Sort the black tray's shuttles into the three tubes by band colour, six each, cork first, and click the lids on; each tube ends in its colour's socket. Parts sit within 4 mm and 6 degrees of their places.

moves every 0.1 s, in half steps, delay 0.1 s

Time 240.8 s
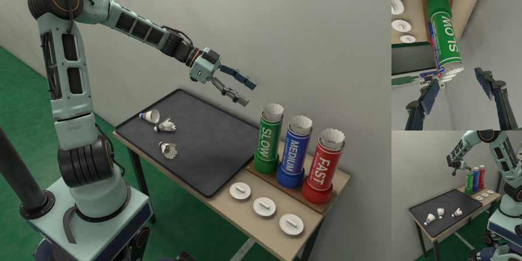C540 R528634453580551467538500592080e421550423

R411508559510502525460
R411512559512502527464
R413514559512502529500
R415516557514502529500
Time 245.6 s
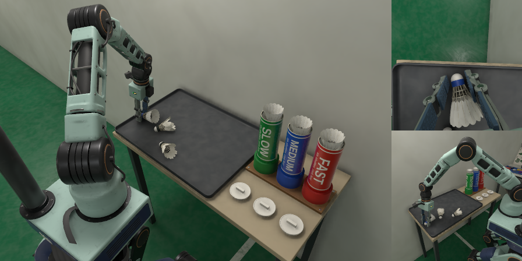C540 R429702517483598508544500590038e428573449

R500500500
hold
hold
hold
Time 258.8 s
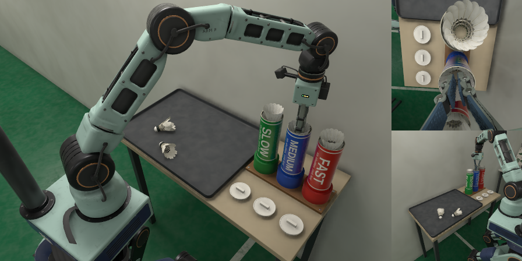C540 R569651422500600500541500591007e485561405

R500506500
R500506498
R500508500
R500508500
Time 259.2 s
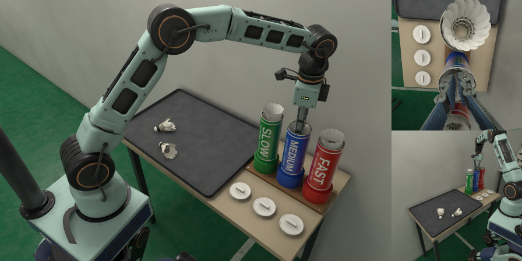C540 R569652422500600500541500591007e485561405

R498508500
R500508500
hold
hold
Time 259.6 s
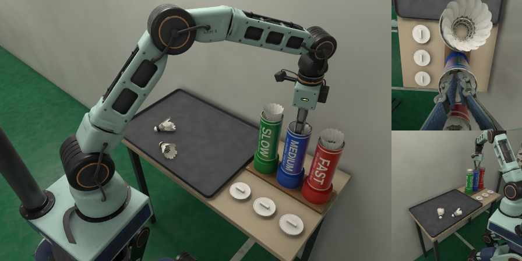C540 R569653422500600500541500591007e485562405

hold
hold
R500504500
R500506500
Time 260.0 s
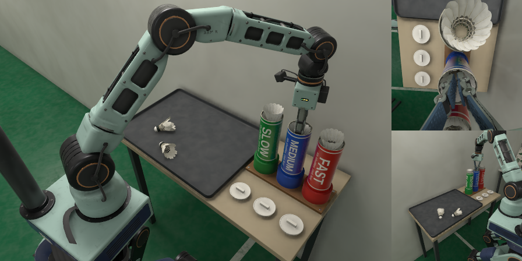C540 R569653422500600500541500591007e485562405

R500508500
R500508500
R500508500
R500508500
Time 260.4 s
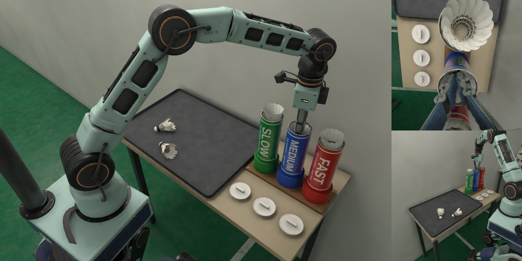C540 R569654422500600500541500591006e486562405

R500508500
R500508500
R500508500
R500508500
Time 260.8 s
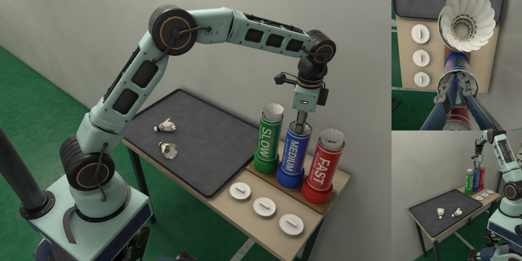C540 R569655422500600500540500591006e486562405

hold
hold
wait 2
R500502500500502500495
hold
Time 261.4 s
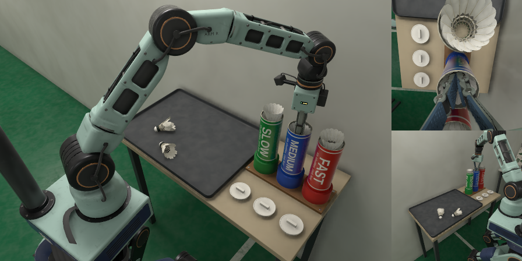C540 R569656422500600500541500591006e486562405

hold
hold
R500500500
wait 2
R500498500
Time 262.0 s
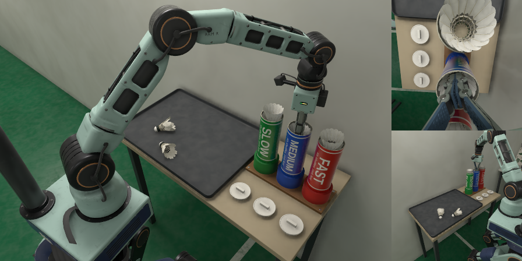C540 R569656422500600500541500591000e486562405

R500494500
R500490502
R500488502
R500486500
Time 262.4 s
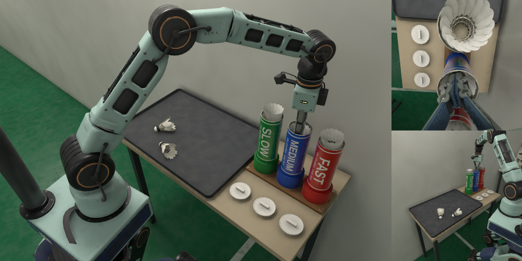C540 R569654422500600500541500591000e485562405

R500484500
R500480500
R500484500
hold
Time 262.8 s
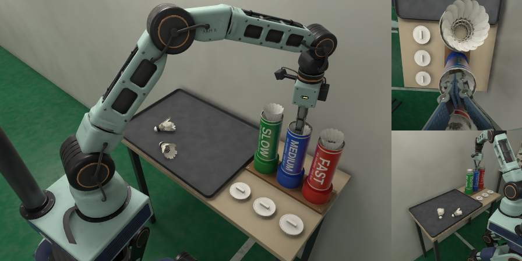C540 R569651422500600500541500591000e485561405

R500500500
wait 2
R500496500
R500492500
R500482500
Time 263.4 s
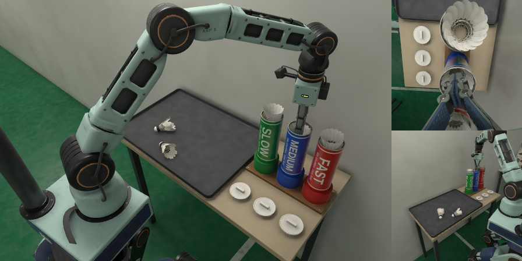C540 R569650422500600500541500591000e485561405

R500474500500500500509
R502462500
R502456498
R504452494
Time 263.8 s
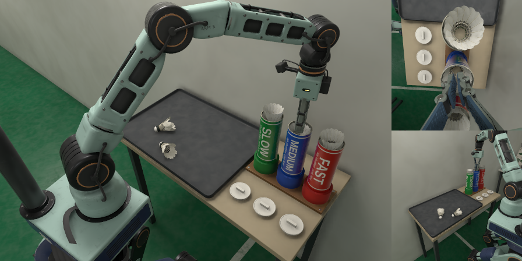C540 R569643422500600500541500591008e484560404

R509452491
R522462480
R533474471
R537486465
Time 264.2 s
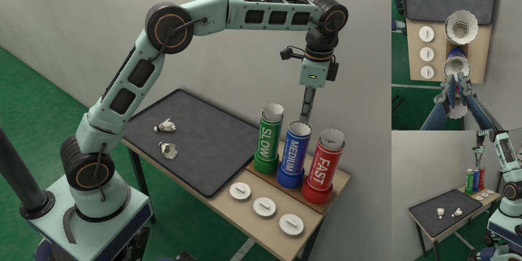C540 R572634419500600500541500591008e487561402

R537492463
R537500461
R537506463
R535514465
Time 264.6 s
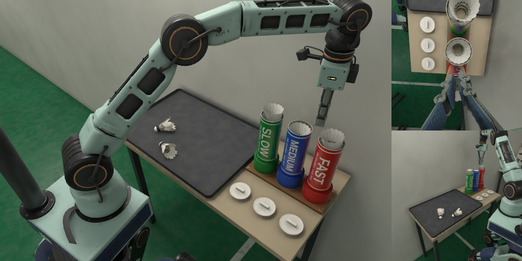C540 R581633411500600500541500591008e494568398

R533522469
R522534482
R509542493
R500538500
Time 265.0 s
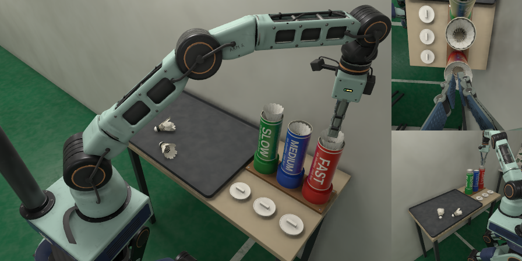C540 R586639405500600500541500591008e499572396

R500528500
R500520500
R500512500
R500506502
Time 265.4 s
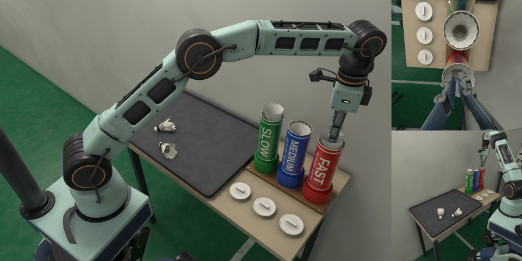C540 R586645405500600500541500591008e499572397

hold
hold
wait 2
R500504500
R500506498
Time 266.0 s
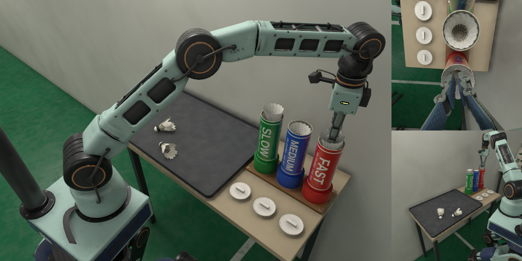C540 R586645405500600500541500591008e499572397

R500506498
R500506500
R500508500
R500508500
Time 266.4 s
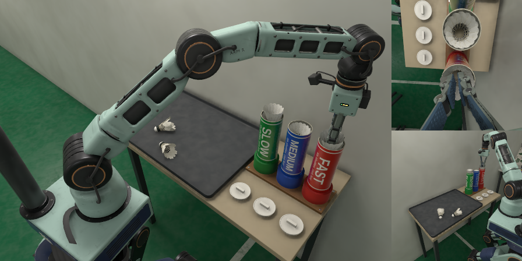C540 R586646405500600500541500591008e499572397

R500506500
R500506500
R500506500
R500506500
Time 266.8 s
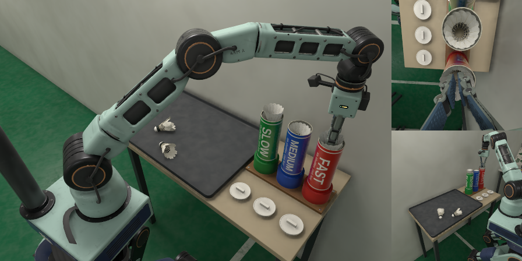C540 R586648405500600500541500591008e499572397

R500506500
R500508500
R500506500
R500506500
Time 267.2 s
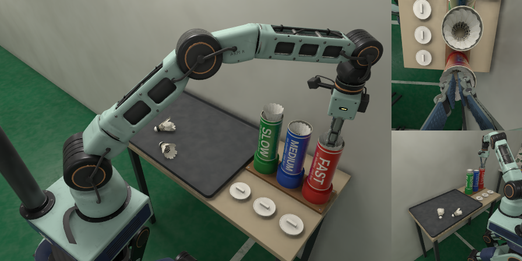C540 R586649405500600500541500591008e499572397

R500506500
R500508500
R500508500
R500508502
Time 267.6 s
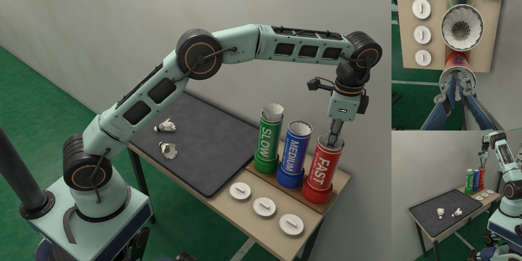C540 R586650405500600500541500591008e499573397

R500508502
R500508500
R500508500
R500510500
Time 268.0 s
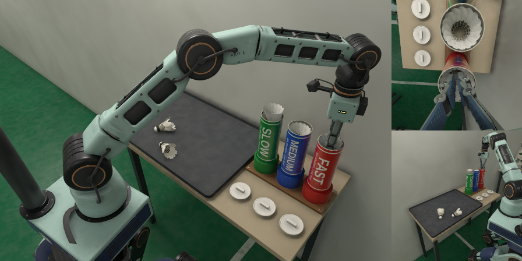C540 R586652405500600500541500591007e499573398

R500510500
R500510500
R500510500
hold
